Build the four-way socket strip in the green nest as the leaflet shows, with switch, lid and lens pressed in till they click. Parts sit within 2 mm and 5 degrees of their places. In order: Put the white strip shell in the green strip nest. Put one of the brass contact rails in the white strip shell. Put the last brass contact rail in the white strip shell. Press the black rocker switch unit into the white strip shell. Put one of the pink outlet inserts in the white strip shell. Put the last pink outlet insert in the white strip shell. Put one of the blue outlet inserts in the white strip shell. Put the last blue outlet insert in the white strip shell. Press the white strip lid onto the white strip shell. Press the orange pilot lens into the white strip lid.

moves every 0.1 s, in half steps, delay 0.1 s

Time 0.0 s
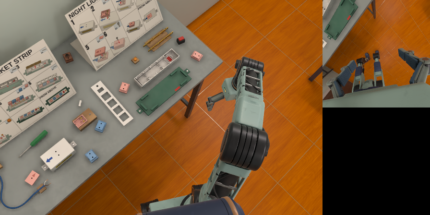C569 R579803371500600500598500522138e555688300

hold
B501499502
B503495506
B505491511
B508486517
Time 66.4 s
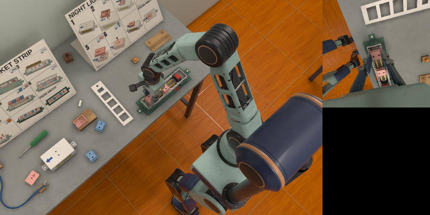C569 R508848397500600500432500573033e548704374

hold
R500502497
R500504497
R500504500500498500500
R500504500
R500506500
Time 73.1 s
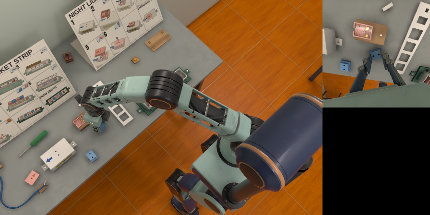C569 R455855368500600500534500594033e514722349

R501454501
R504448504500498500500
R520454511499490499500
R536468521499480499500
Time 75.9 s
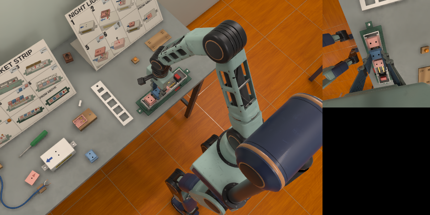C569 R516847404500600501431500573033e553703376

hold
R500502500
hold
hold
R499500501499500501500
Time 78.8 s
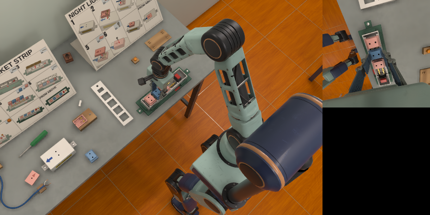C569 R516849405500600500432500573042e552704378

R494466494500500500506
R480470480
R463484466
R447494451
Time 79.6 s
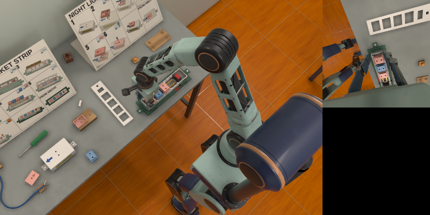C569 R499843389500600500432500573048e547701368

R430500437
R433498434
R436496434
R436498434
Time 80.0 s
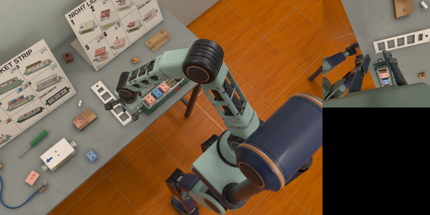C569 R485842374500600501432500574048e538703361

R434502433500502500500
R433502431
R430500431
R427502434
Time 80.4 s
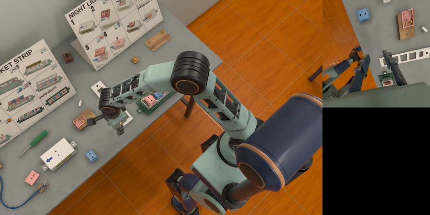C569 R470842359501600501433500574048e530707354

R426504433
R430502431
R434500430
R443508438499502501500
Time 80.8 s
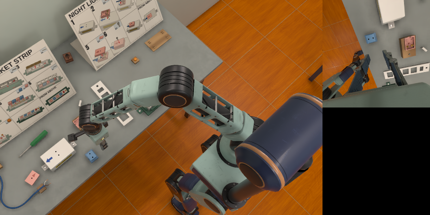C569 R455843344501600501433500574048e521713347

R457522452
R476536473
R487544490
R497540497
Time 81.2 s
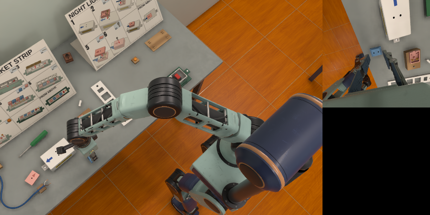C569 R447848335501600500434500575048e514721342

R501532499
R500522500
R501516501
R501512501
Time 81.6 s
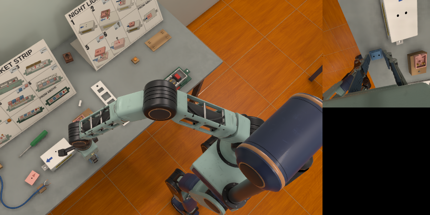C569 R447855335501600500434500575048e511725342

R501508501
hold
R500502500
hold
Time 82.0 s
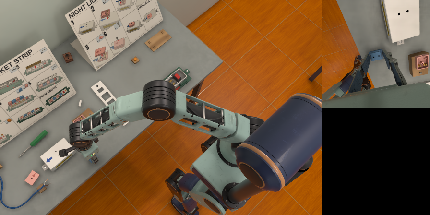C569 R447856335500600500434500575048e510726342

hold
R500500500500500500478
hold
hold
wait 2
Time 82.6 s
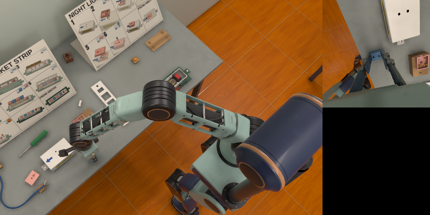C569 R447856335500600500434500575033e510726342

hold
hold
R500500500500500500490
hold
hold
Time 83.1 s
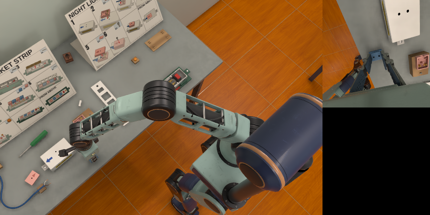C569 R447856335500600500434500575033e510726342

hold
hold
R500494500
R500486503
R500472503
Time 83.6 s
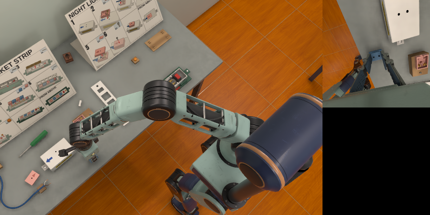C569 R447856335500600500434500575033e510726342

R499462501
R501450501
R507446504
R524456518
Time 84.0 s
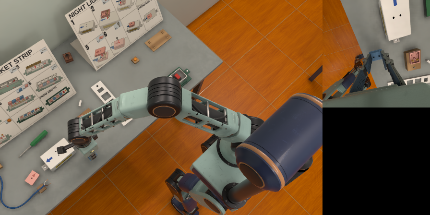C569 R447846336500600500434500575033e514721342

R540472536
R557486553
R567496560500498500500
R570504566
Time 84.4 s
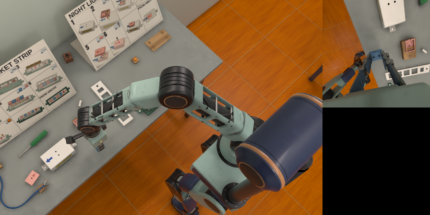C569 R457841345500600500433500575033e521713346

R566506570
R566502570e534478525
R571496567
R574494564
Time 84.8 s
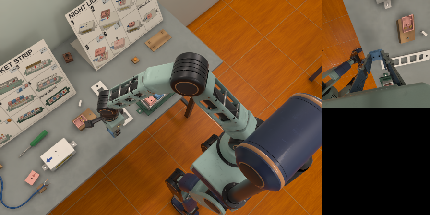C569 R472842360499600500433500574033e529707353

R576496566
R573500569
R569502567
R567504566501498499500
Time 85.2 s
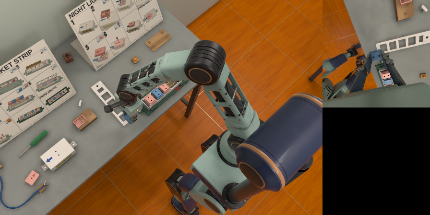C569 R488841375499600500433499574033e539702359

R566504567
R563502567
R563502567
R564502566
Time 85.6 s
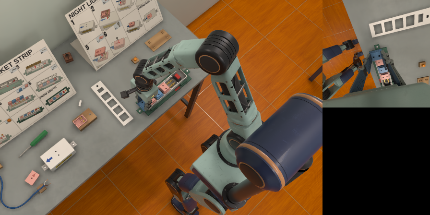C569 R500842388499600500432499573033e547700366

R566500564
R567498566
R566496564
R564496563
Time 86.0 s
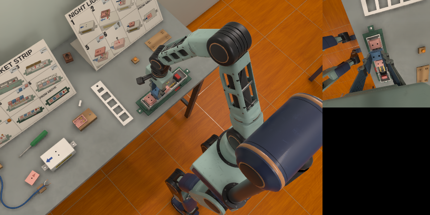C569 R516842404499600500432499574033e555699373

R561496560501498499500
R554498553
R543504542
R524514524
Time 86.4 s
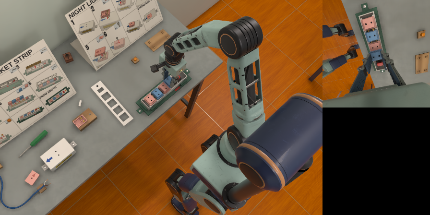C569 R529841416500600500432499573033e563700378

R509524508
R501524501
R499518499500500500500
R500512497
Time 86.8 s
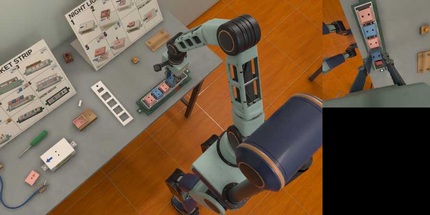C569 R531846418500600501431500573033e563702382

R500510500
R499508501
R499508501
hold
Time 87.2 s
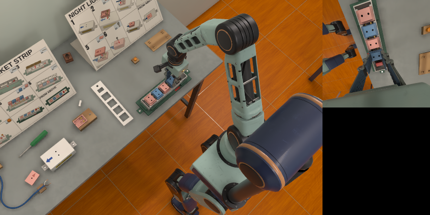C569 R530848418500600501432500573033e562703383

hold
hold
R499500501
R499502501
hold
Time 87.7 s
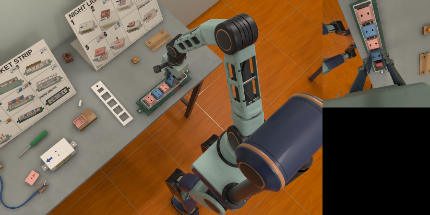C569 R530848418500600501432499573033e562704383

R497504500
R499504501
R500506503
hold
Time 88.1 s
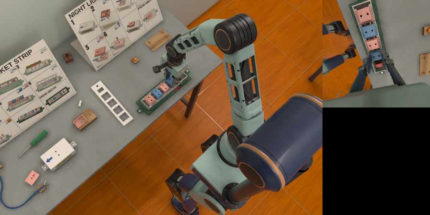C569 R530849418500600500431500573033e561704384

hold
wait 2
R499502501
R500504500
hold
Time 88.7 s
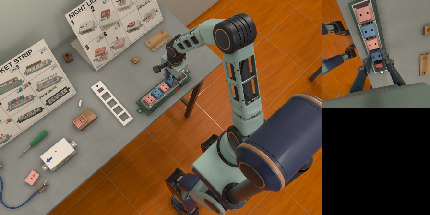C569 R530850419500600500431500573033e561705385

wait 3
R500502500
hold
R500502500500500500514
R500500500500500500509
hold
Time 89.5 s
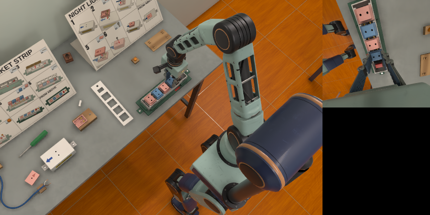C569 R530850419500600501431500573034e561705385

hold
hold
hold
R500494500
R501486499
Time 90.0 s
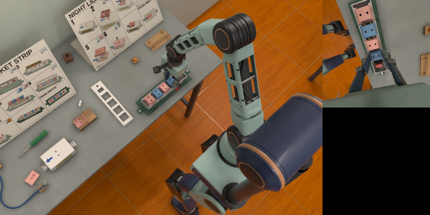C569 R530850419500600501431500573042e561705385

R499474499
R496468499500502500528
R487474496500510500500
R474482492500520500500
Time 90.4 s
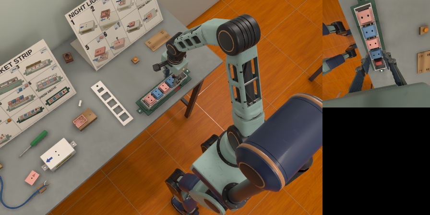C569 R530844418500600501433499574048e563702382

R462492488499528499500
R453496485500532500500
R449500484500534500500
R449500481500536500500e459506482
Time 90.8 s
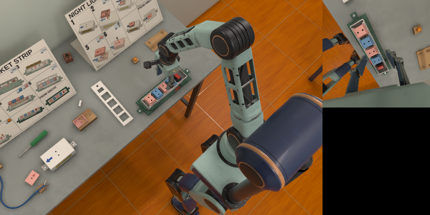C569 R521843415500600501450499587070e558702378

R449502481500536500500e459508482
R449504481500536500500e463508483
R450502482500536500500e466508483
R450498482500534500500e467506482
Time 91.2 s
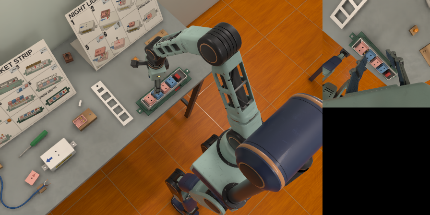C569 R510843411501600500476500597070e550703375

R450496482500534500500e469506481
R452498481499534501500e469508481
R450498482500534503500e469508481
R449498481501534501500e469510481
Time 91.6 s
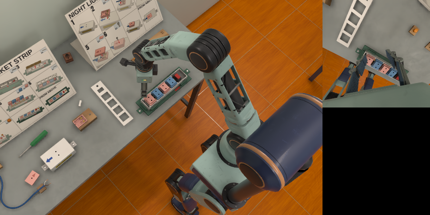C569 R499843407500600500502500600070e542705370

R450500482500534500500
R453502482500536500500
R452502484500536500500
R447502482500536500500
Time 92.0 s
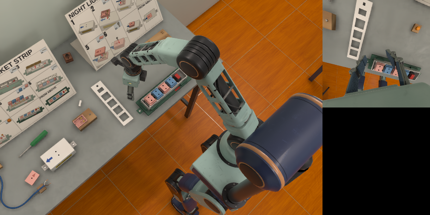C569 R488842403500600500529500596070e536707366

R447502482500534500500
R450500482501534501500
R453500482501534501500
R453500485500534500500
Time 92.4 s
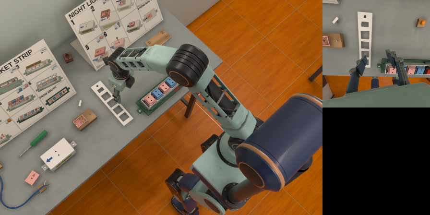C569 R477843399501600500553500585070e529711362

R452500486500534500500
R453504488501534501500
R466522489500526500500
R479538493499516501500
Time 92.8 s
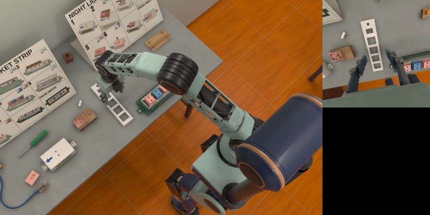C569 R467844396501600500573499569070e522715358

R490548499
R497548500
R500538500
R501524499
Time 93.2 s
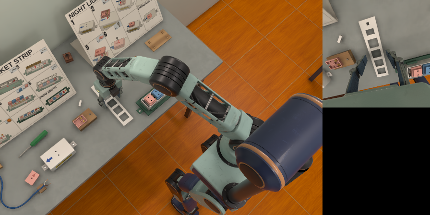C569 R465854395501600500576500565070e517722359

R501516499
R500514500
R499514501
R499512501
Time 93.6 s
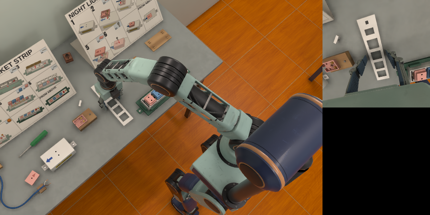C569 R466857395500600500576500565070e516724360

R499508499
hold
R500500500
hold
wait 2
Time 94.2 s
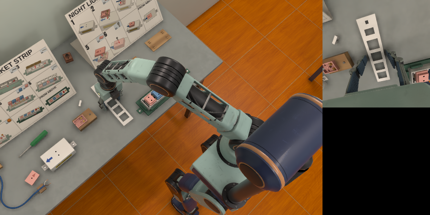C569 R465859395500600500576500566070e515725360

R501500501500500500475
hold
hold
hold
hold
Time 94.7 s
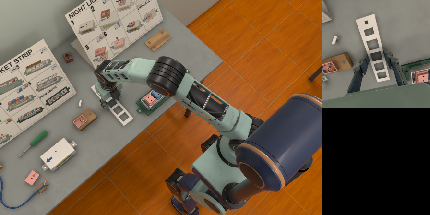C569 R466859395500600500576500566053e515725360

hold
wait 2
R500496500
R500488500
R501476499
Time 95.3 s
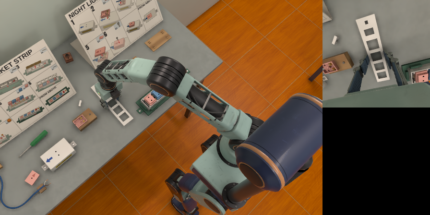C569 R465859395500600500576500566053e515725360

R501466499
R501452499
R503442500
R504440501501504499500
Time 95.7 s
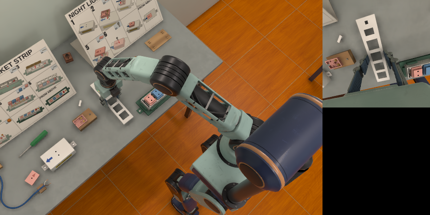C569 R466851395500600500576500566053e518721359

R510448504501508499500
R521468507499516499500
R531486508499526499500
R537496511500530500500
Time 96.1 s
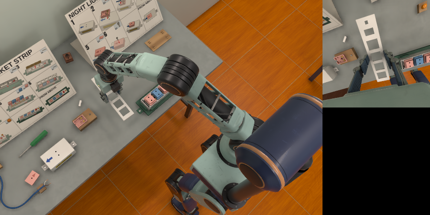C569 R468840396500600500580500560053e523714356

R538500509500530500500
R540500511500530500500
R541498512500532500500
R543498511500532500500
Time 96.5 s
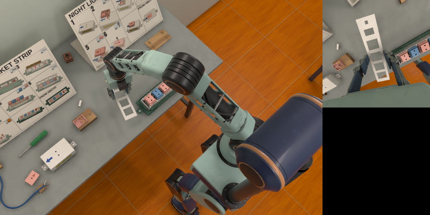C569 R476840398500600500591500541053e526711356

R541498512501532499500
R543500511500530497500
R541502509499530499500
R543502511500532500500
